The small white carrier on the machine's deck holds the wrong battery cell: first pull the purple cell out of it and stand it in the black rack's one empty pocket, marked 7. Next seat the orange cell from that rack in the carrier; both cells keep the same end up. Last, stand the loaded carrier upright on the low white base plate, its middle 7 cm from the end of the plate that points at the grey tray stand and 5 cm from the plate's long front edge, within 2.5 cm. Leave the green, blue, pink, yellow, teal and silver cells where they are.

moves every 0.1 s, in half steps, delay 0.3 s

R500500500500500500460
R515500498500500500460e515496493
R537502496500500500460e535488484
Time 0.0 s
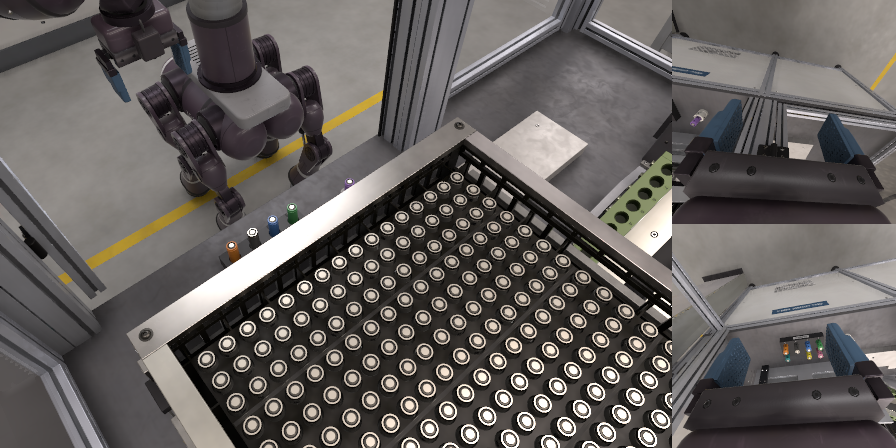C556 R430623399499600500577501564094e347590422 L523626478500600500576500565094e564576554

R566504493e559494478
R585506490
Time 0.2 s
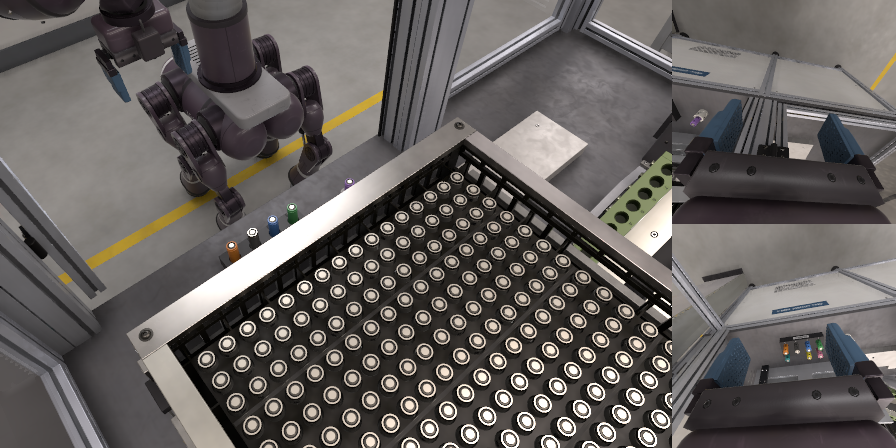C556 R431623399499600500577501564094e349590421 L523626478500600500576500565094e564576554

R597506490500500500461
R604504491
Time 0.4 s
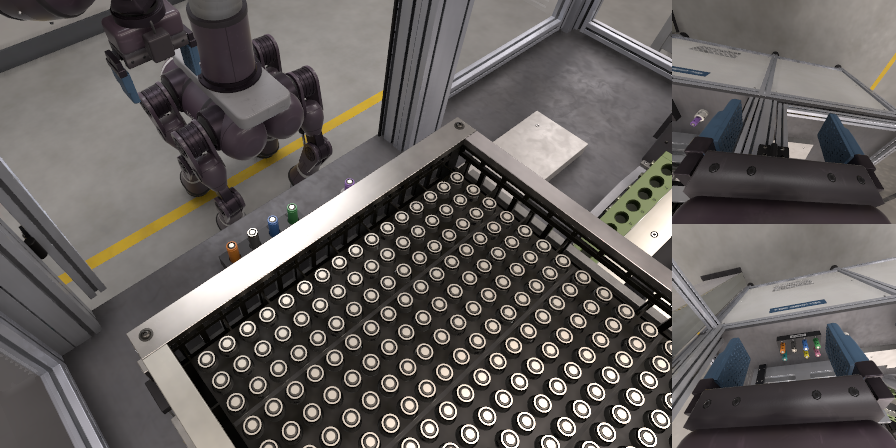C556 R438623398499600500577501564083e354589419 L523626478500600500576500565094e564576554

R609504490499500498500
R609506490
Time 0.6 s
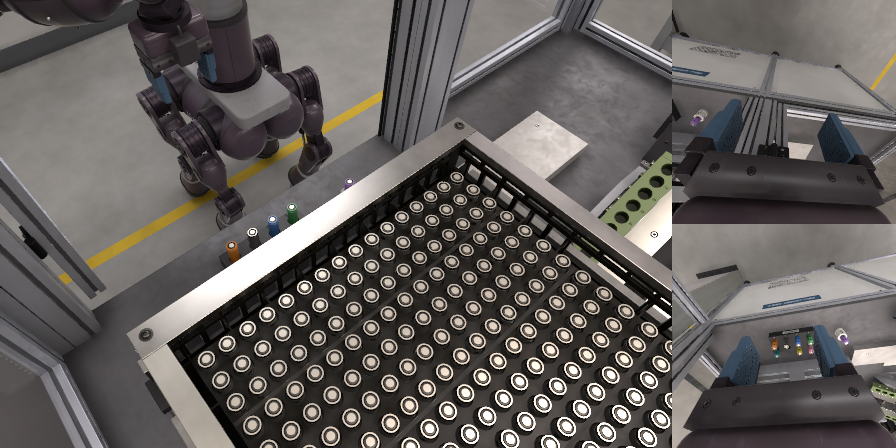C556 R445624397499600500577501564061e359590418 L523626478500600500576500565094e564576554

R608506488
R606506490
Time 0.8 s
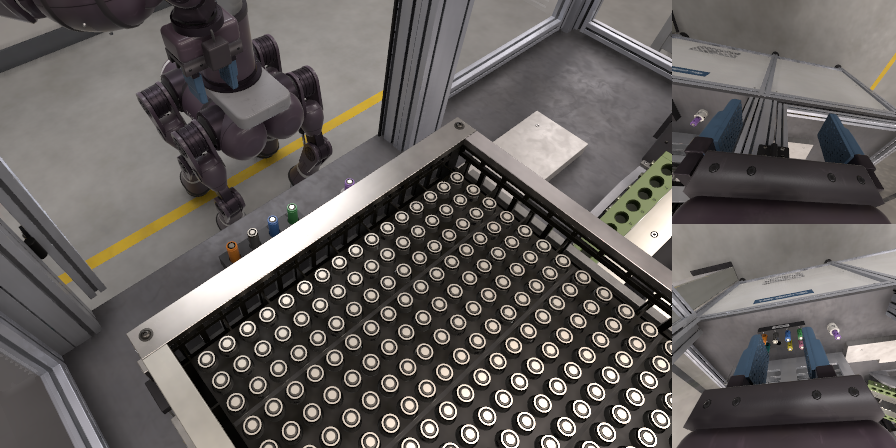C556 R457624396499600500577501564044e370592416 L523626478500600500576500565094e564576554

R606506490e609496514
R606506490e610492520
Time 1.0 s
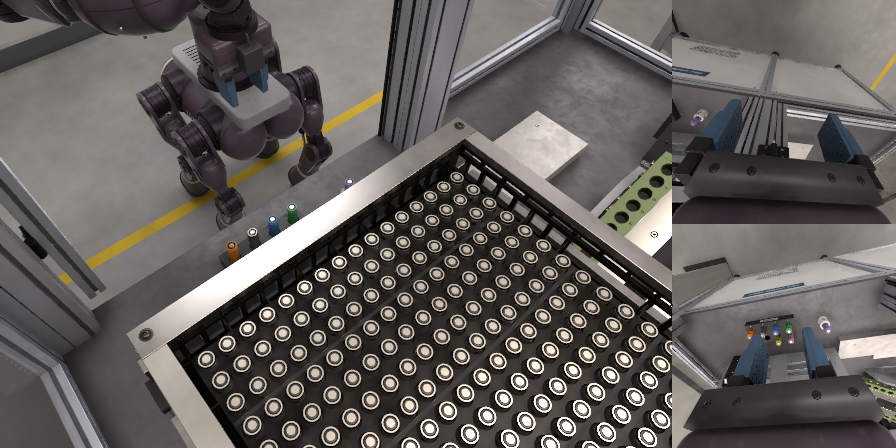C556 R471625395499600500577501564044e388592416 L523626478500600500576500565094e564576554

R599506489e603486524
R585504490
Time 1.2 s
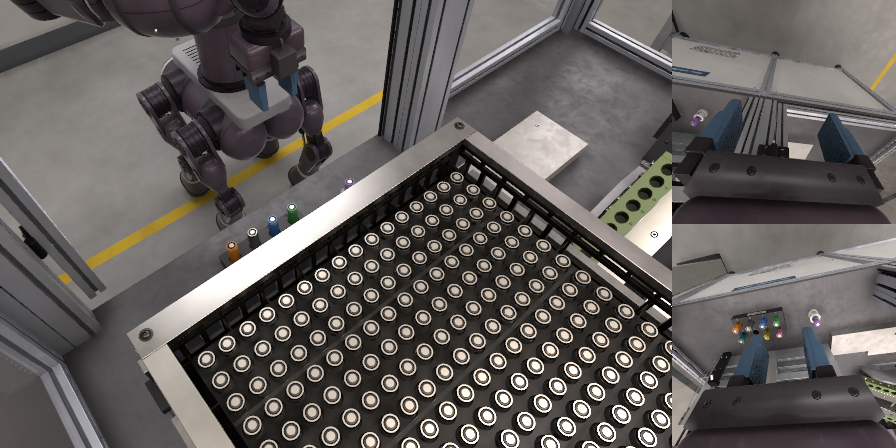C556 R480625394499600500577501564044e394591416 L523626478500600500576500565094e564576554

R563502492
R544502495499500498500
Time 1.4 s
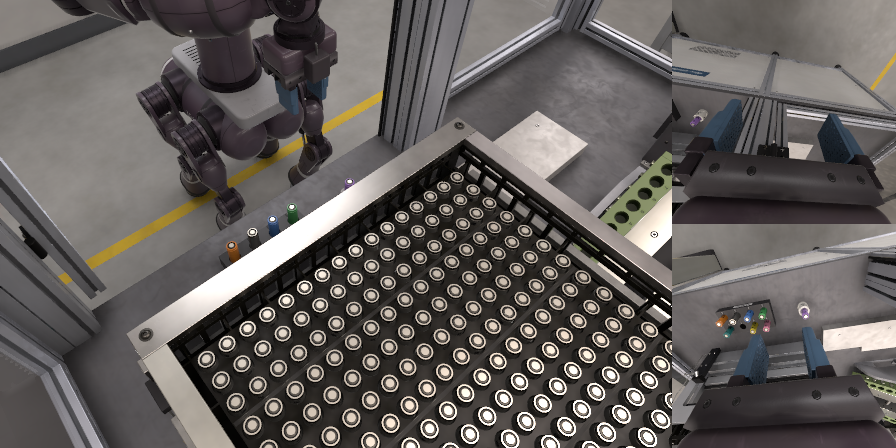C556 R491626393499600500577501564044e406590418 L523626478500600500576500565094e564576554

R523502495
hold
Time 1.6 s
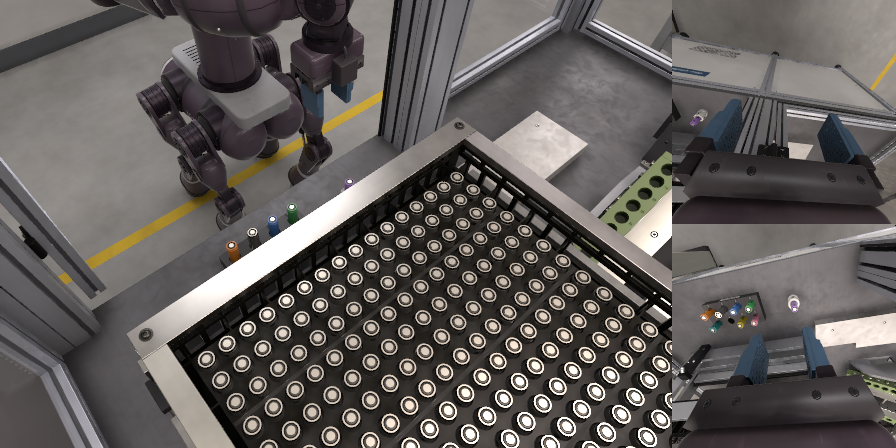C556 R500626392499600500577501564044e416588421 L523626478500600500576500565094e564576554

R502500499
hold
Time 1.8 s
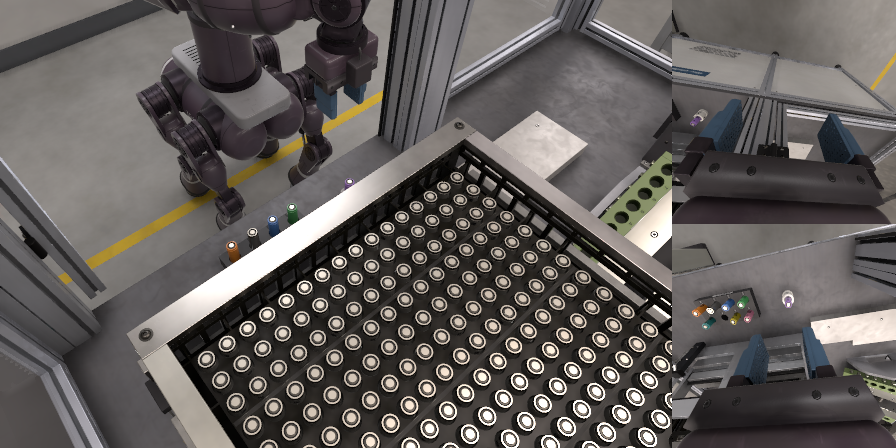C556 R504626391500600500577500564044e422587423 L523626478500600500576500565094e564576554

hold
R500506500 L500504500
R500518500e497504490 L500516500e500528500
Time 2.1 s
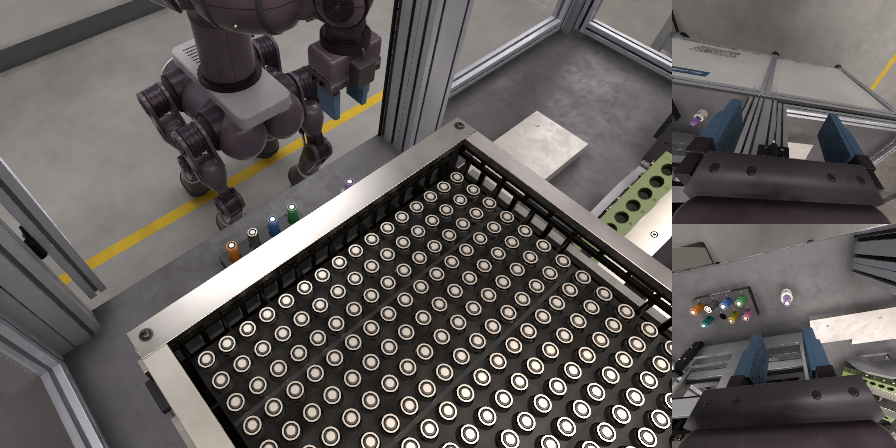C556 R504626391500600500577500564044e423586423 L523626478500600500576500565094e564576554

R500534500e494512483 L500532500e502554499
R499548498503500501500e493524476 L500546500501500502500e505568497
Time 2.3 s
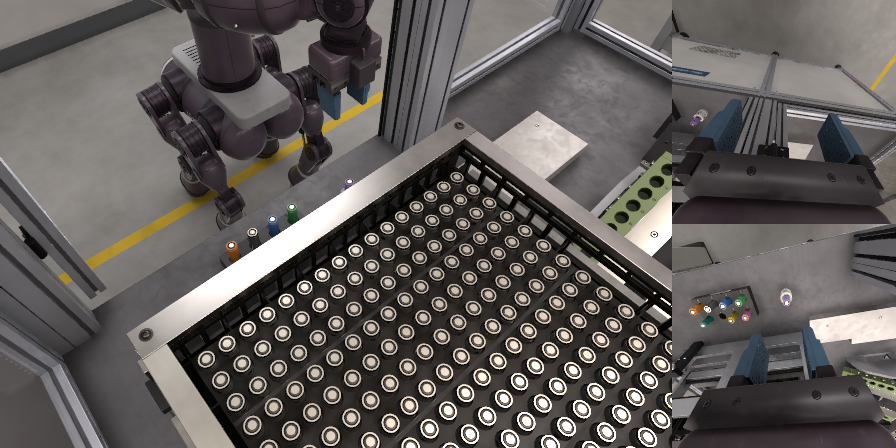C556 R504626391500600500577500564044e423586423 L523626478500600500576500565094e564576554

R501554497503500501500e493532476 L501552497501500502500e506572494
R500560500e495538477 L500560500e506576494
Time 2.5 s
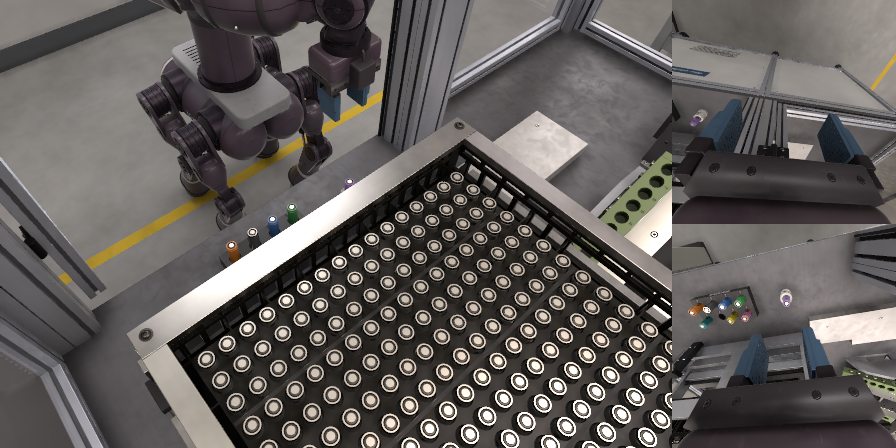C556 R504628391500600500577500564044e423586423 L523627478500600500576500565094e564578554

R501550502e494538475 L500550500e508566493
R500542500e493538474 L500542500e511560491
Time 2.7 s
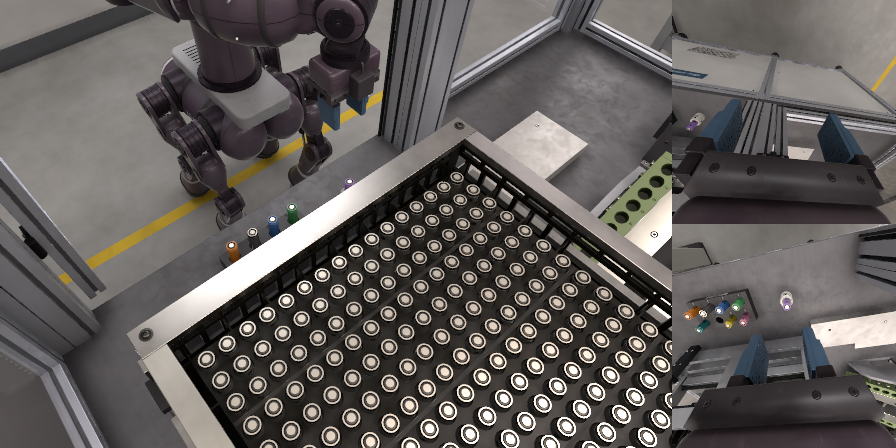C556 R504633391500600500577500564044e422589420 L523632478500600500576500565094e564585554

R500542500501500502500e495540473 L500540500e513558490
R499548498e495544473 L500548500503500501500e513564490
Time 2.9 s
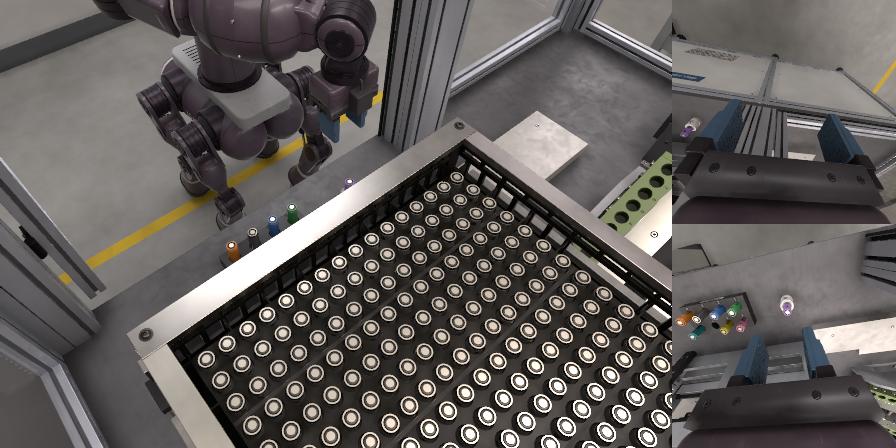C556 R504640391499600501577500564044e422593418 L523639478499600501576500565094e565594553

R500546500e494544471 L502546499e514564489
R500542500502500499500e493542469 L500542500e514560489
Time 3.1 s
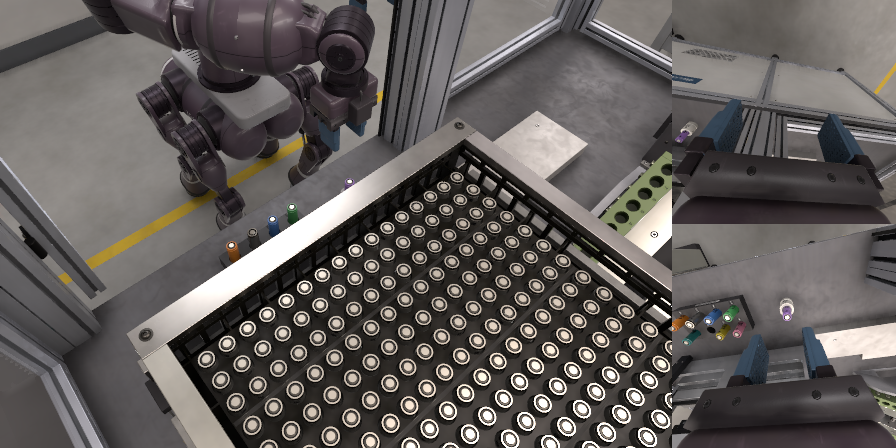C556 R504645391499600501577500564044e421597415 L523643478499600501576500565094e566600552

R500538500e493540469 L500538500e517558490
R500538500e495540468 L500538500e516560488
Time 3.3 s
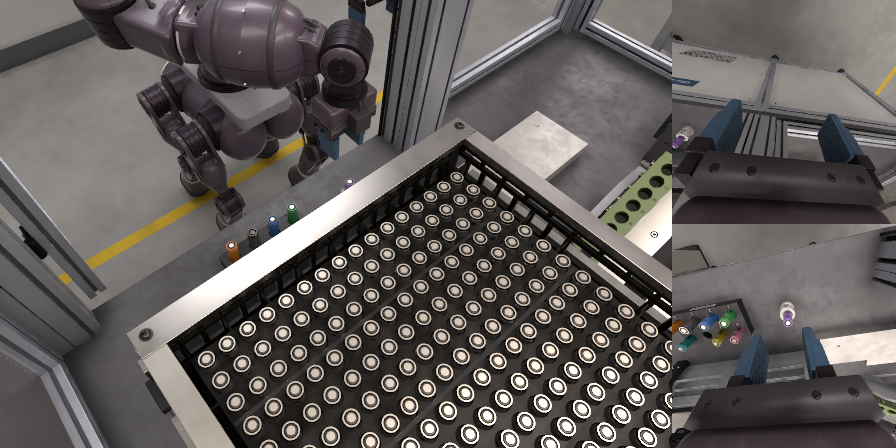C556 R504650391498600501577501564044e421602412 L523649478499600502576500565094e567607551

R500538500e495540468 L500538500e518562487
R500534500e495538465 L500536500e518562487
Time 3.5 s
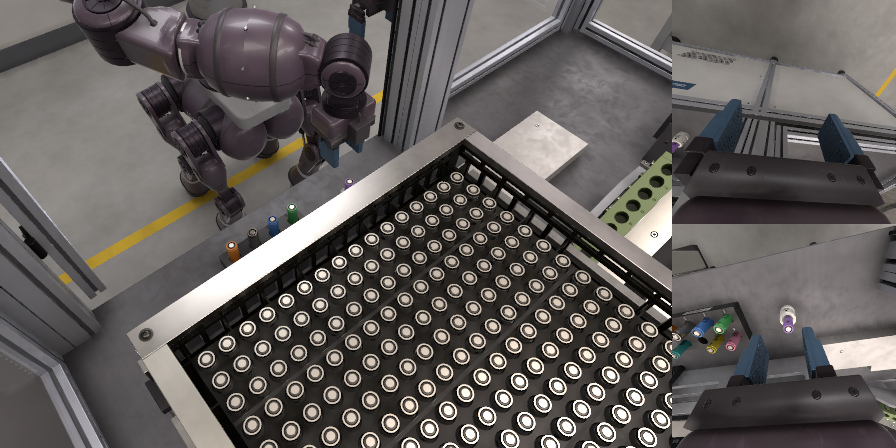C556 R504655391499600501577500564044e420607409 L523653478499600502576499564094e569614550

R501526502e495534465 L500530500497500499500e518560484
R500516500499500498500e494532464 L501520502e519556481
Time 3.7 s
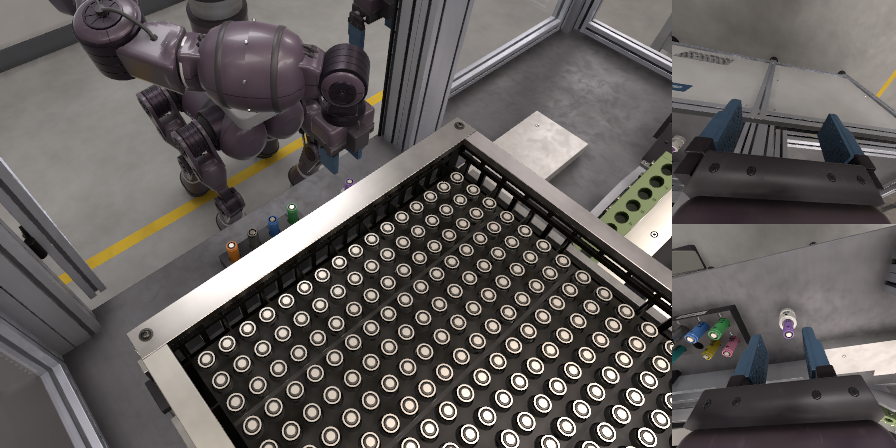C556 R504660391499600501577500564044e418613404 L523658478499600502576500564094e572624548

R500500500497500499500e494514475 L502506499499500498500e512538486
R500490500497500499500e497498490 L500496500499500498500
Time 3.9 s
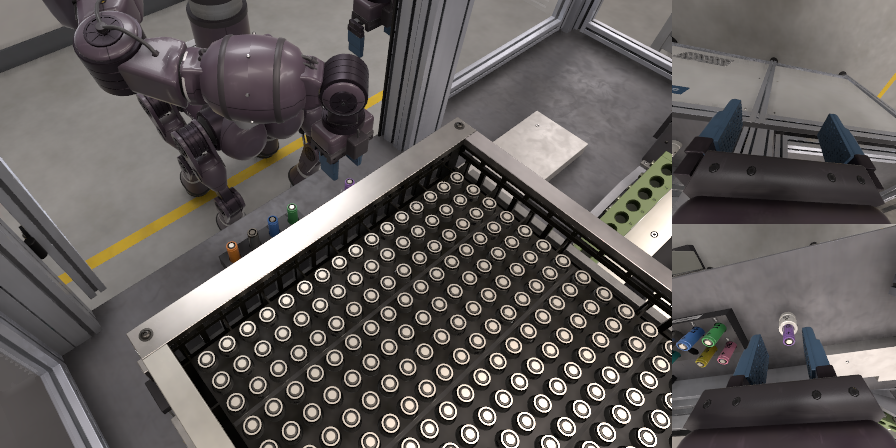C556 R504663391499600501577500564044e418615402 L523661478499600502576500564094e572627547

Re500492500
hold
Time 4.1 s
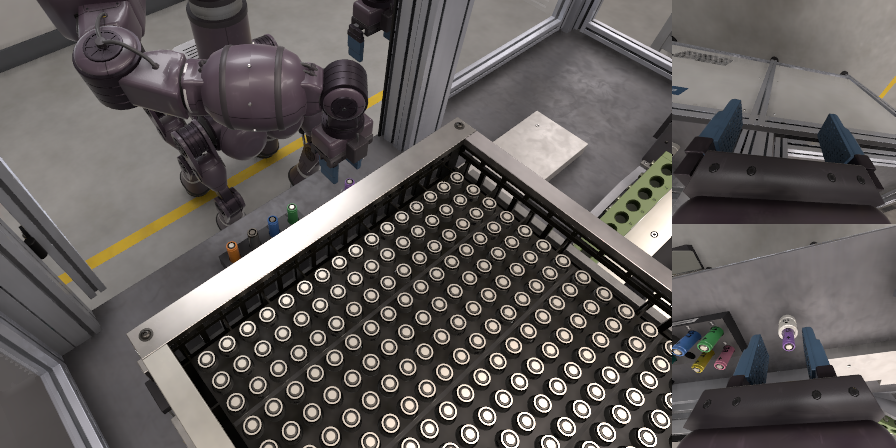C556 R504665391500600501577500564044e417620397 L523664478499600501576500565094e575635545

L501510497
hold
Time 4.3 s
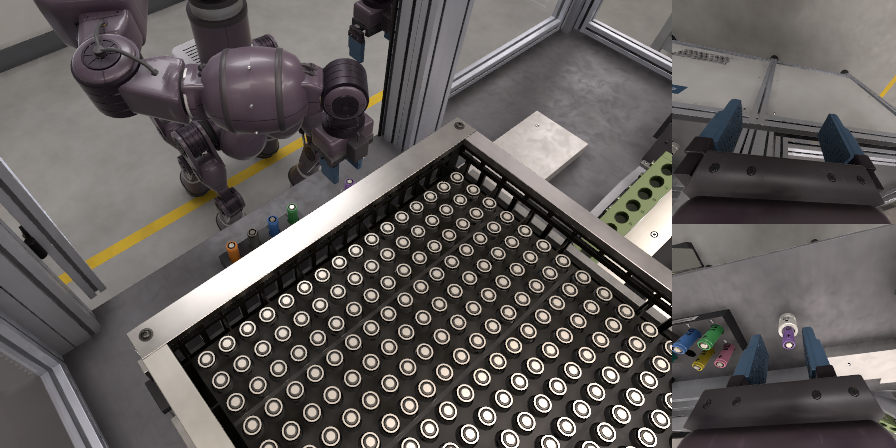C556 R504663391500600500577500564044e417618396 L524663477500600500576500565094e575635544

R506504494
R517516485502500499500
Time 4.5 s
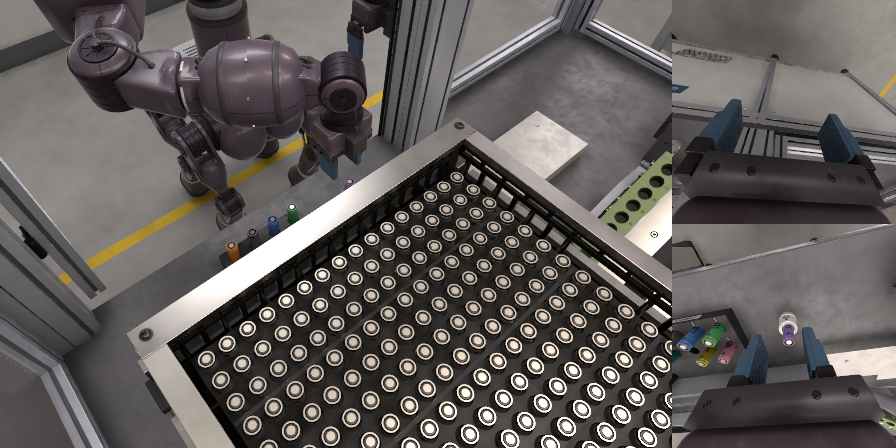C556 R504663391500600499577500564044e417618397 L523663478500600500576500564094e575634545

R520534483
R513542487
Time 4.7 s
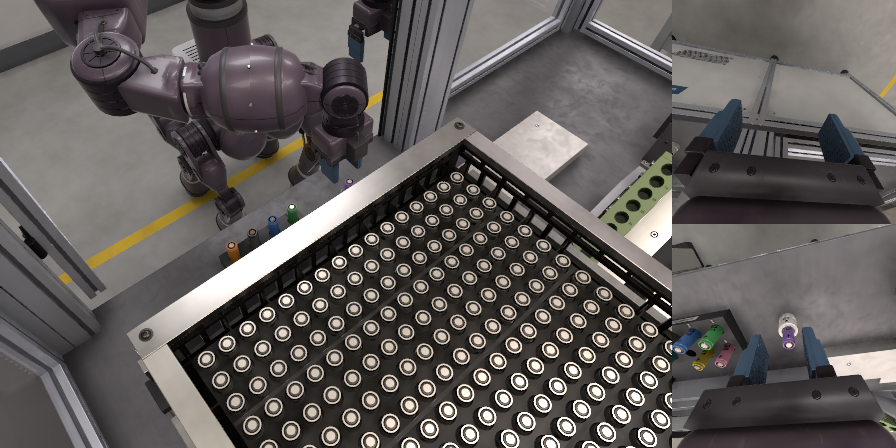C556 R504664391500600500577500564044e418618397 L523663478500600500576500565094e575635544

R506538494
R502532499
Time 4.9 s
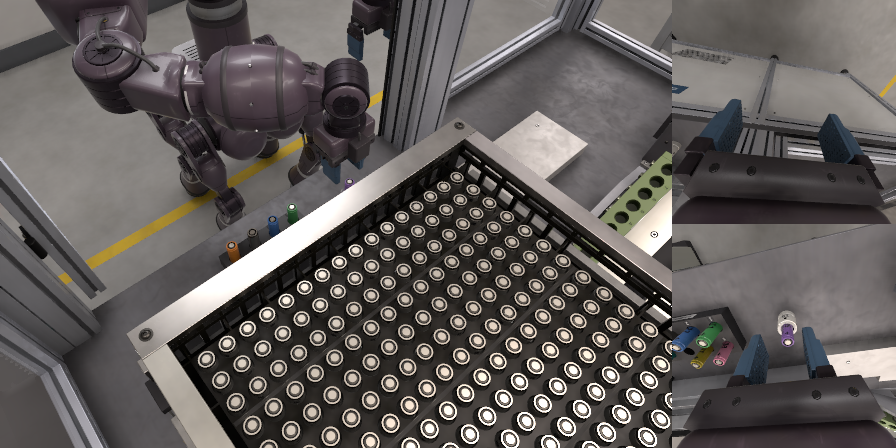C556 R506665390500600500577500564044e419619397 L523663478500600500576500565094e575635545

R500524500
R500512500
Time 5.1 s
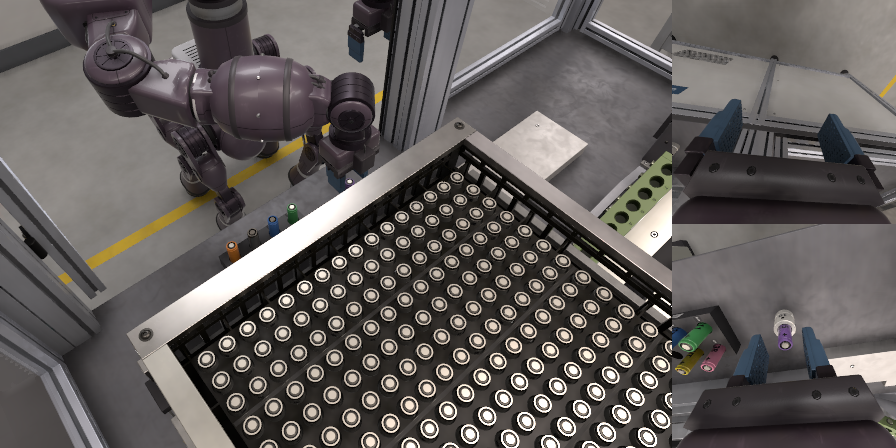C556 R507670388500600501577500564044e421621398 L523664477500600500576500565094e575635544

hold
R500500500500500500460
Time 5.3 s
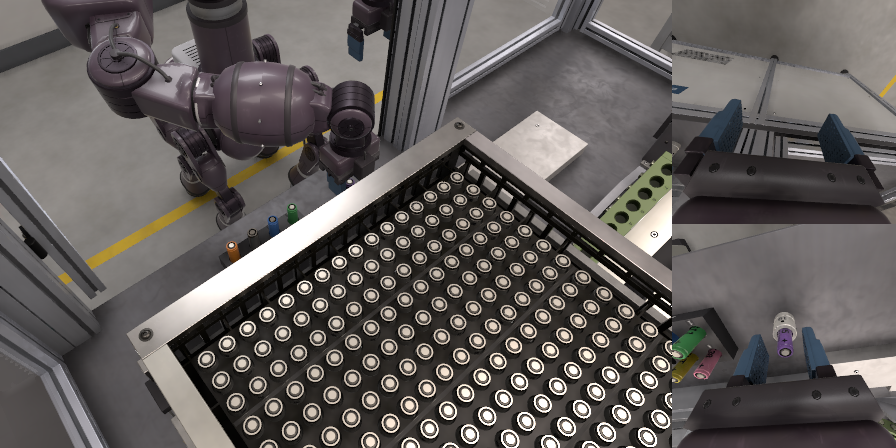C556 R508673388500600501577500564044e421623399 L523663478500600500576500564094e575635544

R500502500500500500460
R500502500500500500460
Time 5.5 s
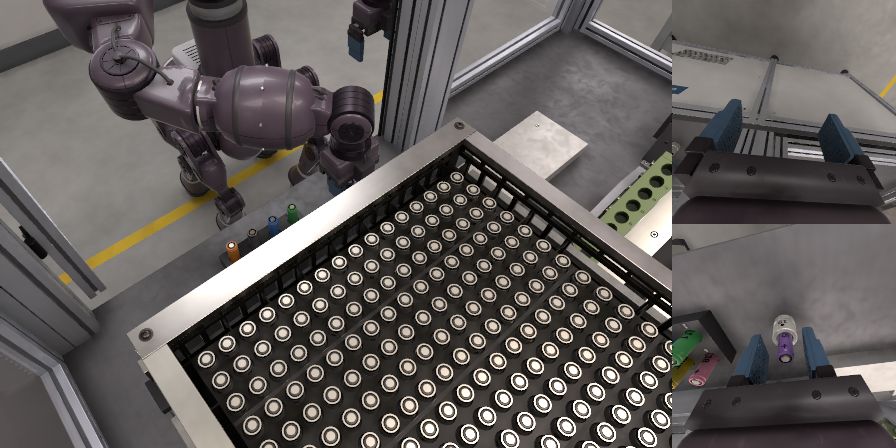C556 R508674388500600501577500564044e421623399 L523663478500600500576500565094e575635544

hold
R500500500500500500462
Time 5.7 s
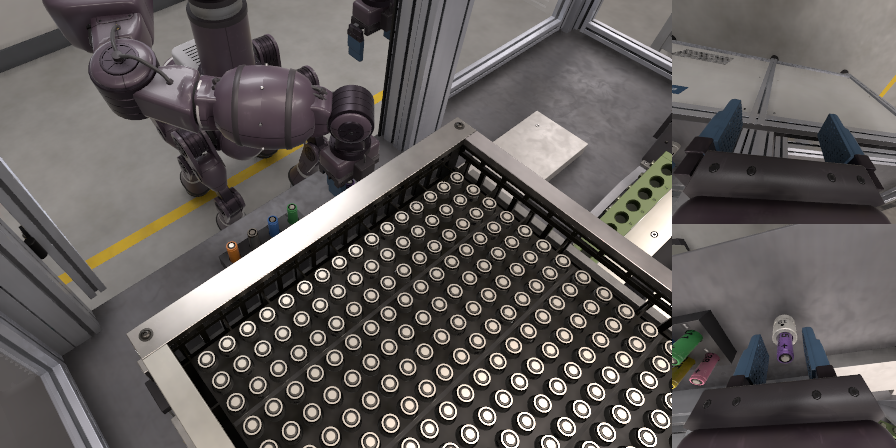C556 R508674388500600501577500564044e421623399 L523663478500600500576500565094e575635544

hold
hold
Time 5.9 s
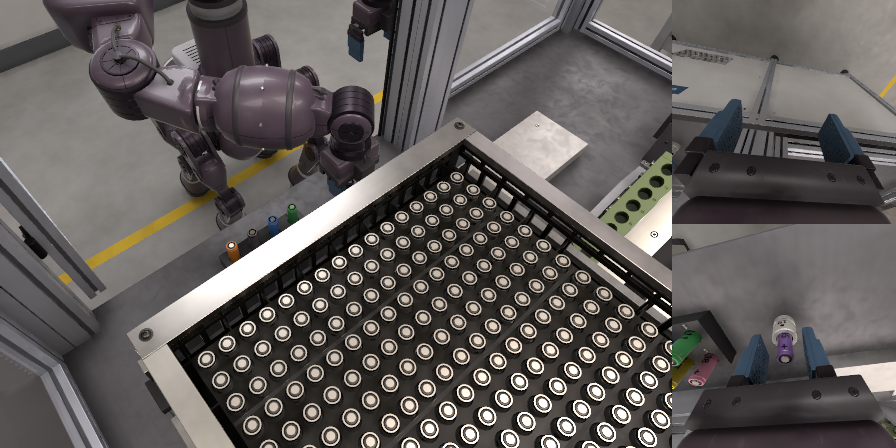C556 R508674388500600501577500564038e421623399 L523663478500600500576500565094e575635544

hold
hold
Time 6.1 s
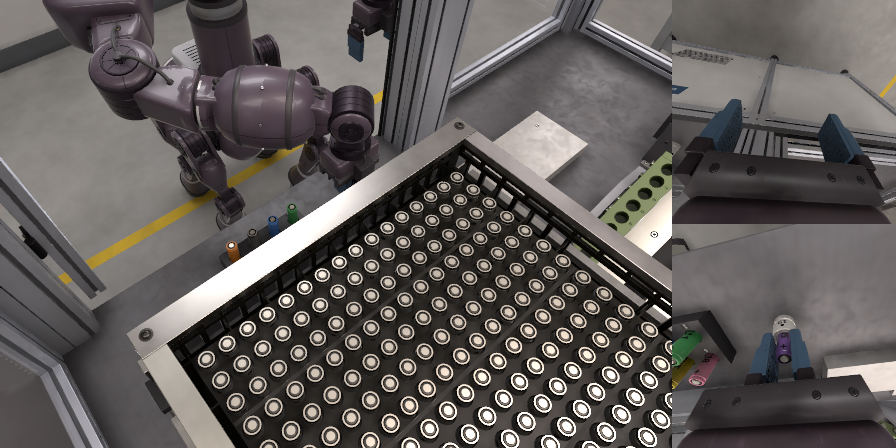C556 R508674388500600501577500564018e421623399 L523663478500600500576500565094e575635544

hold
R500478500
R500456500
R502432499
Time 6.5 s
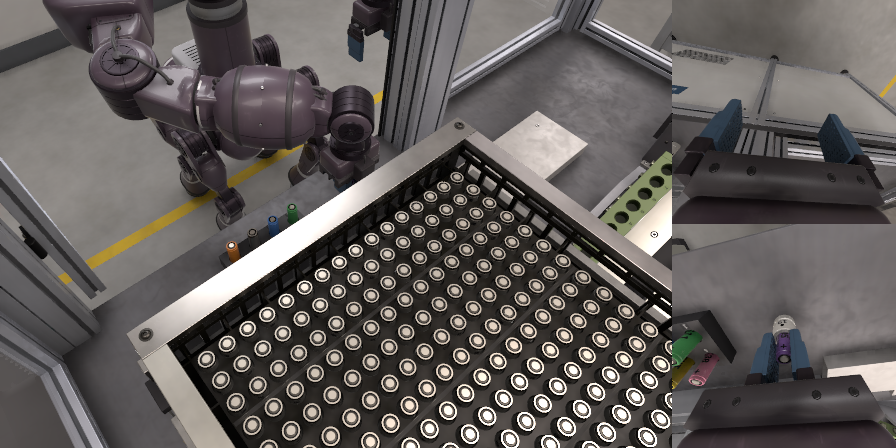C556 R508674388500600501577500564017e421623399 L523663478500600500576500565094e575635544

R498428497
R478438476
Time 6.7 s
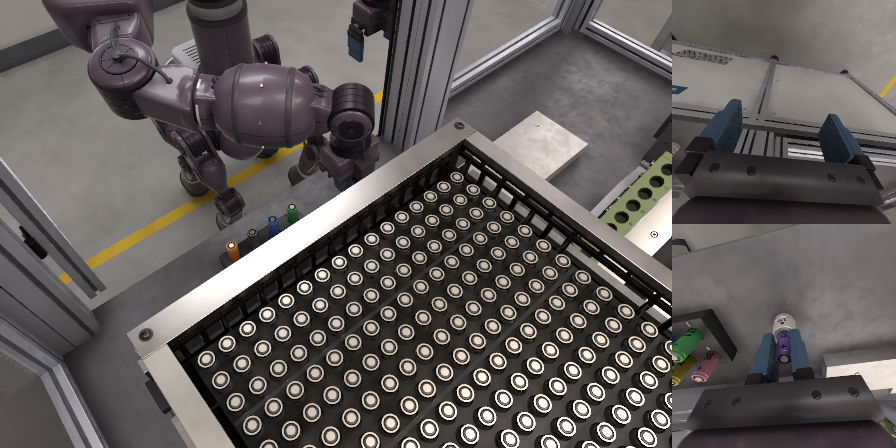C556 R508671388500600501577500564017e421623399 L523664478500600500576500565094e575635544

R457456456
R441478438
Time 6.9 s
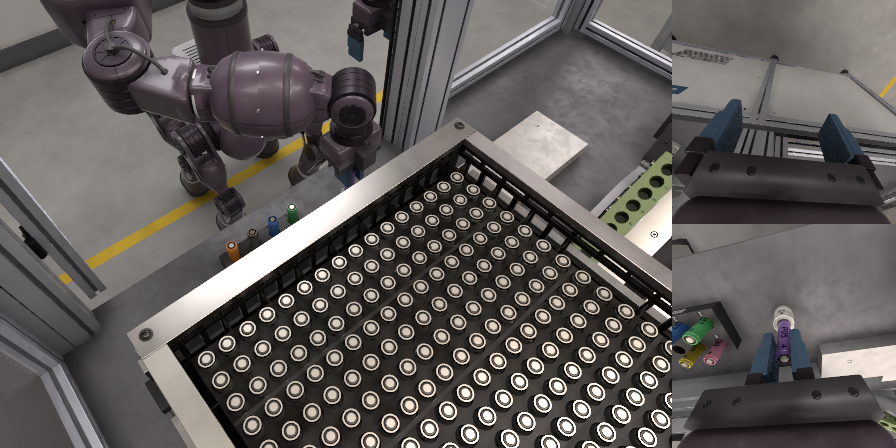C556 R508664388500600500577499564017e421619398 L523663478500600500576500564094e575635544

R434492430
R430500428
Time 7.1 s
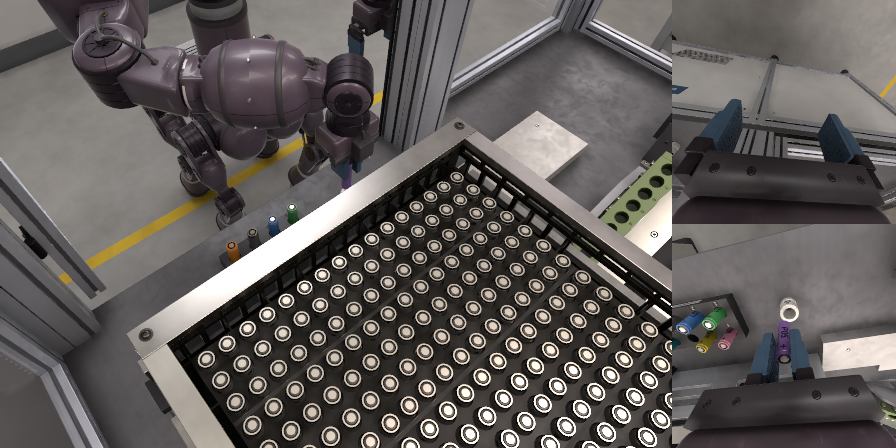C556 R503657383500600501577500564017e417614396 L523663478500600500576500565094e575635545

R429500426
R430500428498500501500
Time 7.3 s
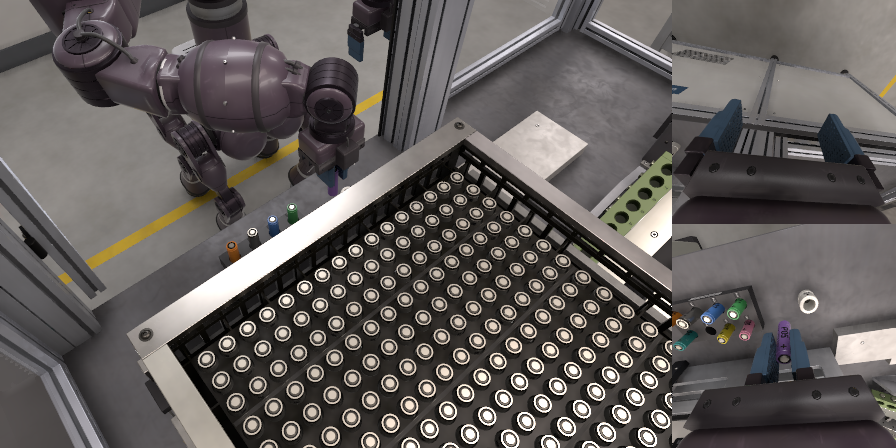C556 R498656378500600501577499564017e414613395 L523663478500600500576500565094e575635545

R432500431
R440500440
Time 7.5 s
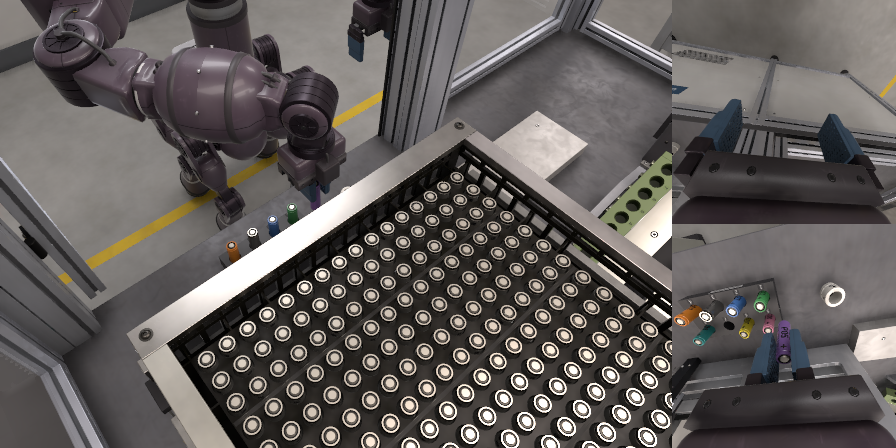C556 R489656368500600501577499564017e406612394 L523663478500600500576500565094e575635545

R450500448
R466500462
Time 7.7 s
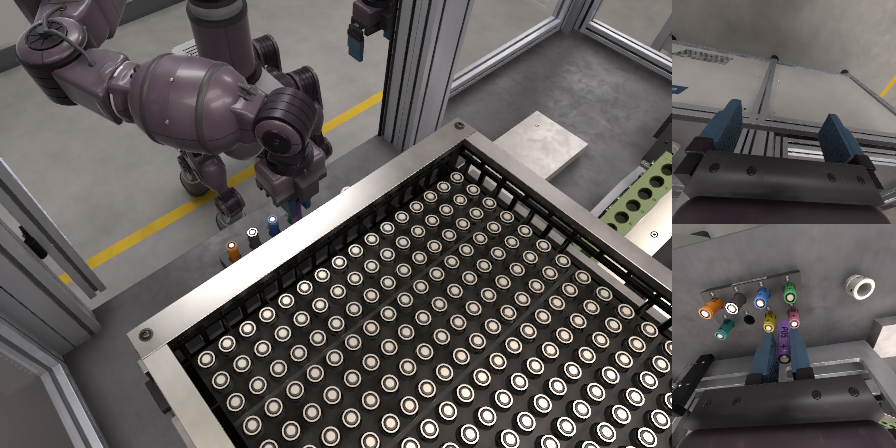C556 R481656361500600501577500564017e401611394 L523663478500600500576500565094e575635544

R479500477
R489500490
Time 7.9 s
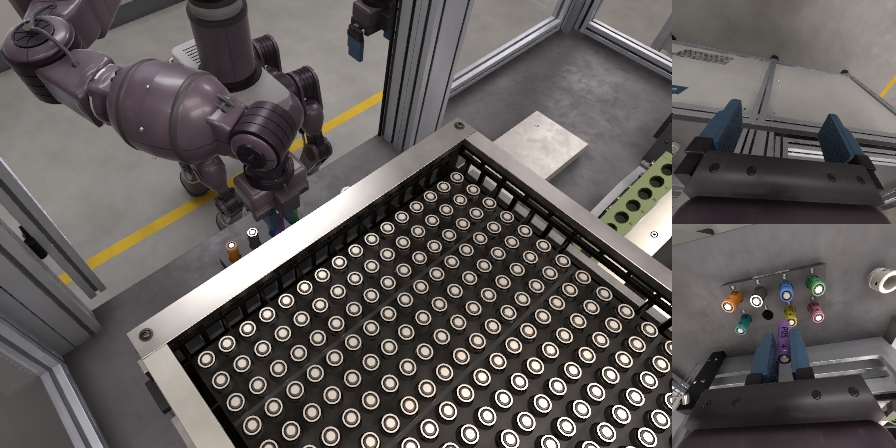C556 R477656356500600501577500564017e399610394 L523663478500600500576500565094e575635545

R495500496
hold
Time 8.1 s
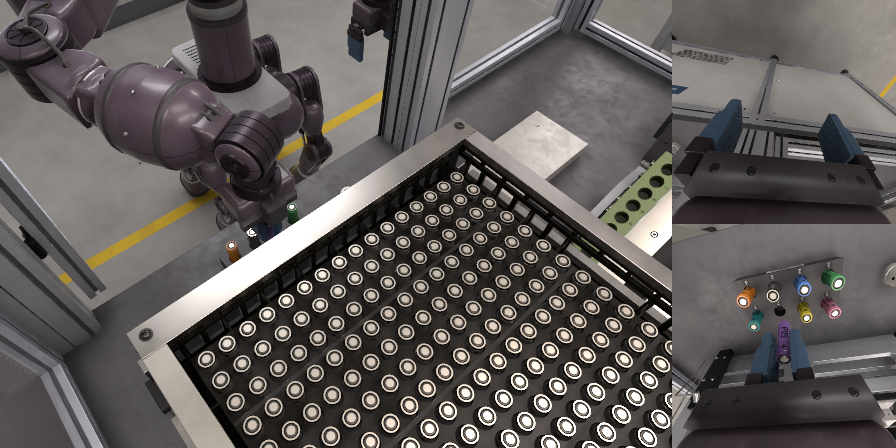C556 R474656353500600501577500564017e397610393 L523663478500600500576500565094e575635545

hold
hold
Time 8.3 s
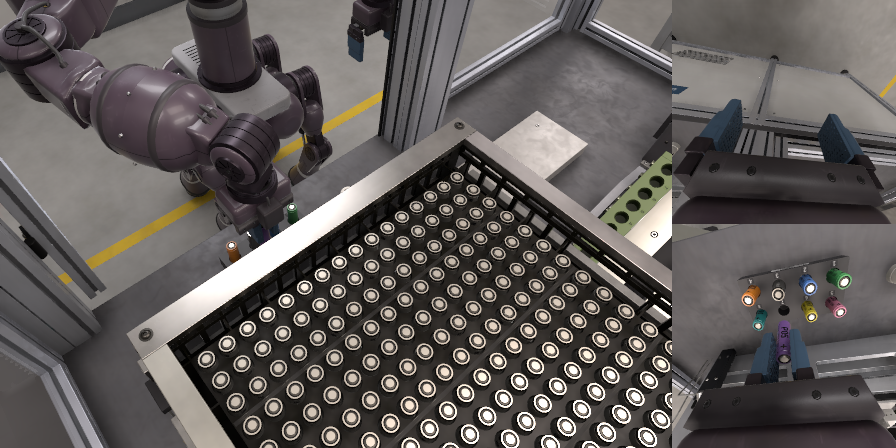C556 R473656352500600501577500564017e396610393 L523663478500600500576500565094e575635544

hold
hold
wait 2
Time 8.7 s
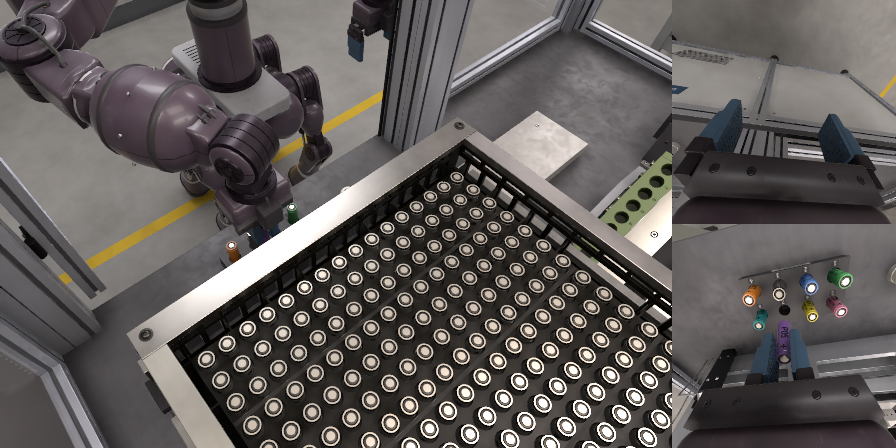C556 R473656352500600501577500564017e396610393 L523663478500600500576500565094e575635544

R498520501
R499542503
R499552503
R500548500
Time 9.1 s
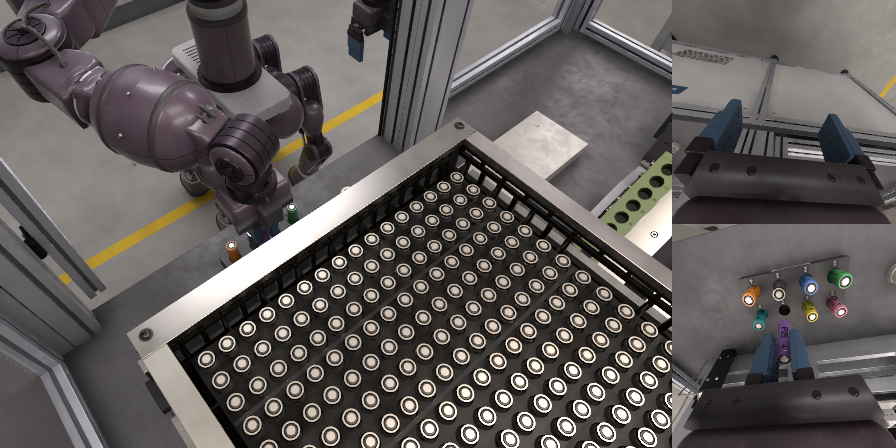C556 R473656352500600500577500564017e396610393 L523663478500600500576500565094e575635544

R500536500
R500524500
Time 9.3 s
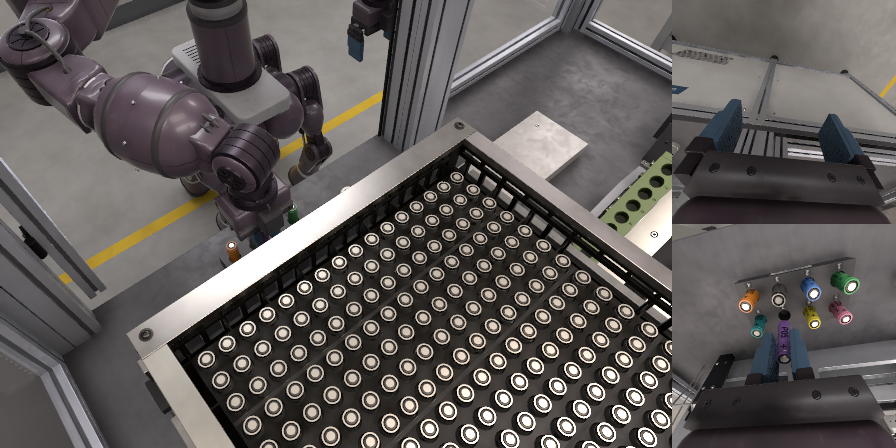C556 R473663352500600501577500564017e396613394 L523664478500600500576500565094e575635545

R500522500
R500524500
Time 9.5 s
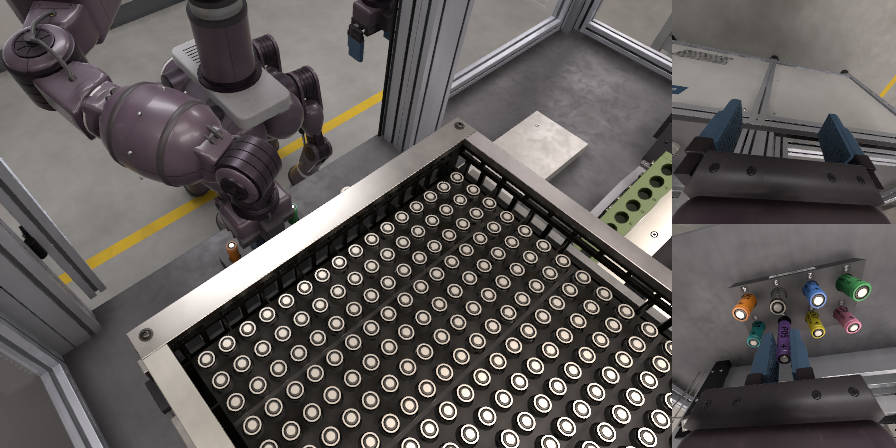C556 R473667352500600501577500564017e397614394 L523663478500600500576500565094e575635544

R500526500
R500524500
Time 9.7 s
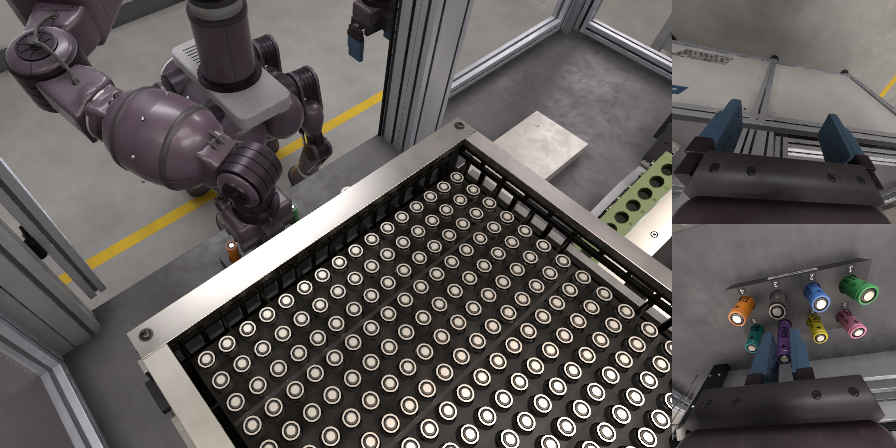C556 R473669352500600501577500564017e397615394 L523663478500600500576500565094e575635544

R498516501
R498510501
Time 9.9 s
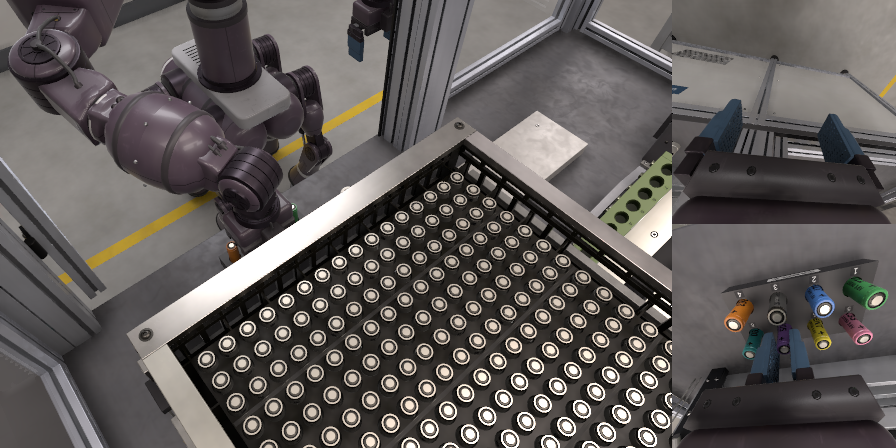C556 R473671352500600501577500564017e397617394 L523663478500600500576500565094e575635545

hold
hold
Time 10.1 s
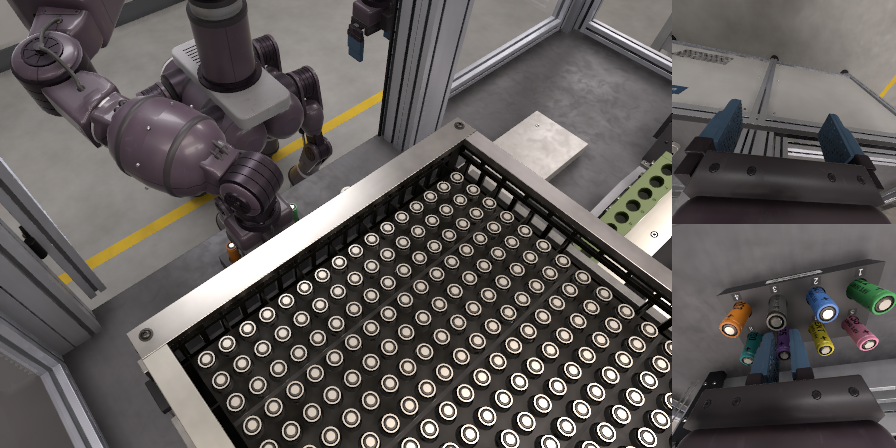C556 R473673352500600500577500564017e397618395 L523663478500600500576500565094e575635545

R500510500500500500515
hold
hold
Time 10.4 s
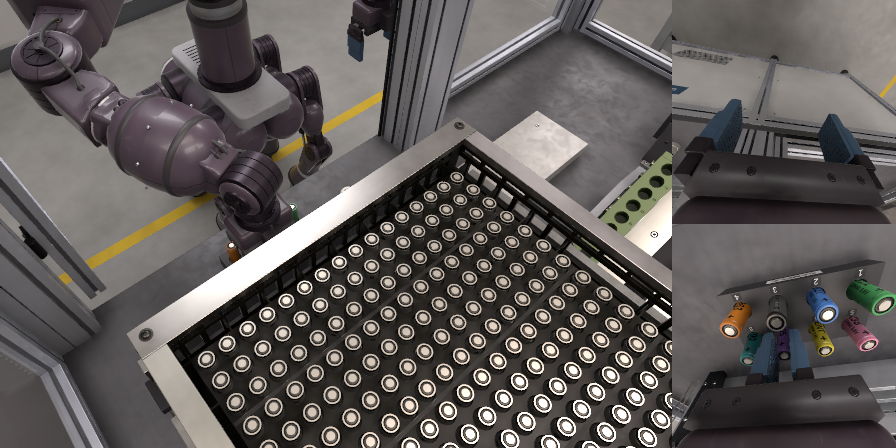C556 R473673352500600500577500564017e397618395 L523663478500600500576500565094e575635545

hold
hold
hold
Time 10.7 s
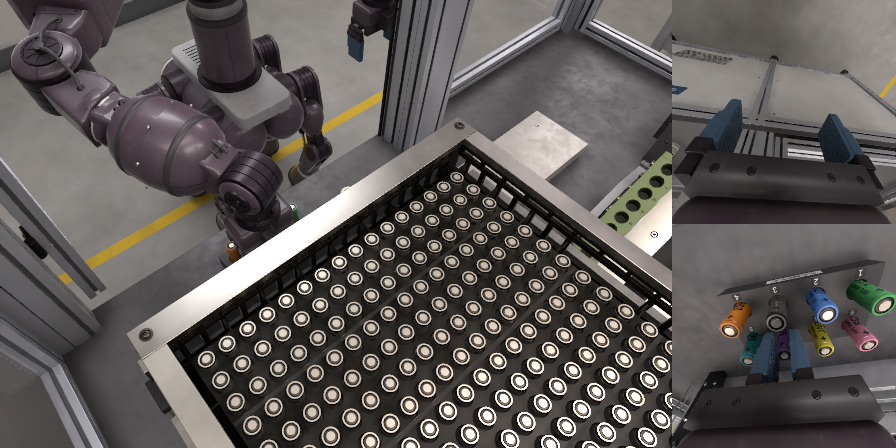C556 R473673352500600500577500564017e397618395 L523664478500600500576500565094e575635545

R500490500
R500476500
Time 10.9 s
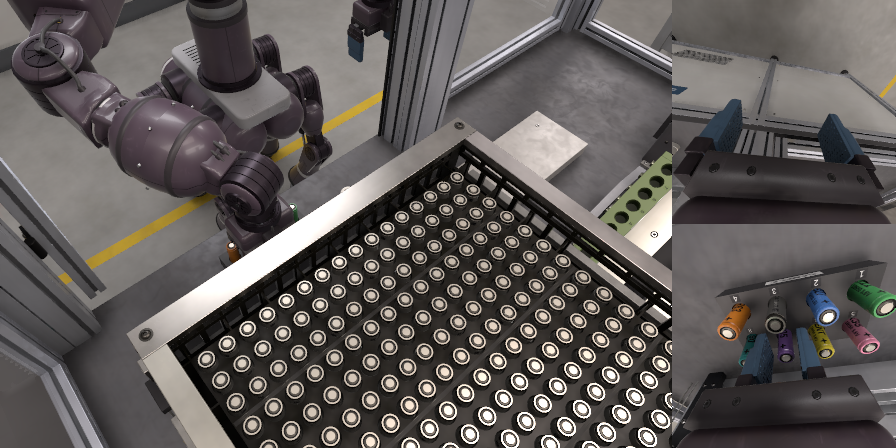C556 R473675352500600500577500564032e397618395 L523664478500600501576500565094e575635545

R496460500
R475452506
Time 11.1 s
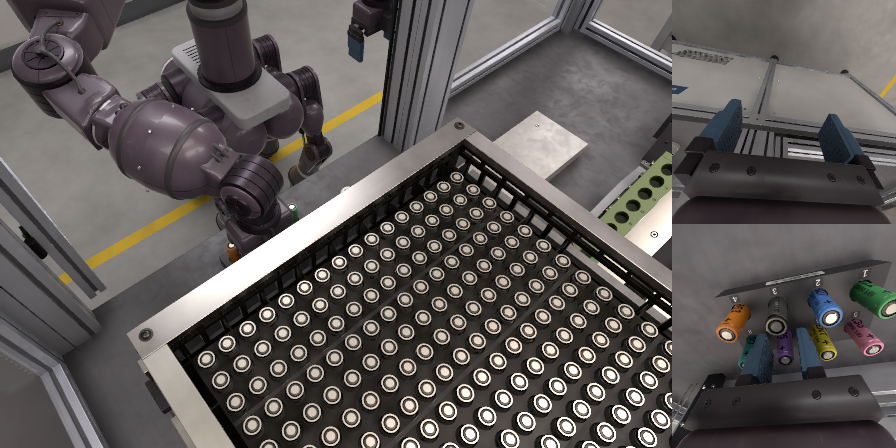C556 R473674352500600500577500564032e397618395 L523663478500600500576500565094e575635544

R452460510
R437480512
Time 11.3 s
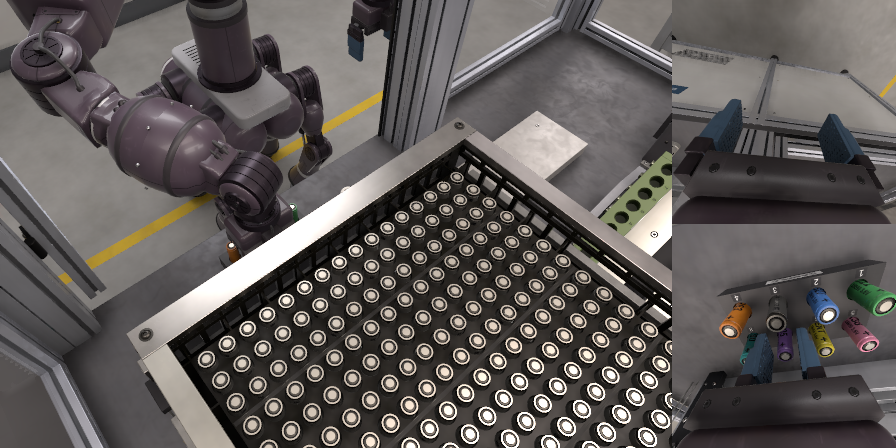C556 R472671352500600500577500564032e396616394 L523663477500600500576500565094e575635544

R437496512
R452502510
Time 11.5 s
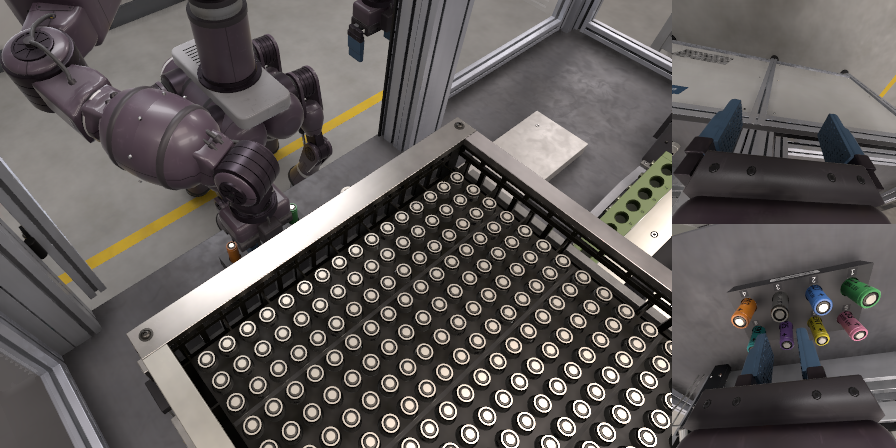C556 R469666353500600500577500564032e391613394 L523663478500600500576500564094e575635545

R469500507
R484502505
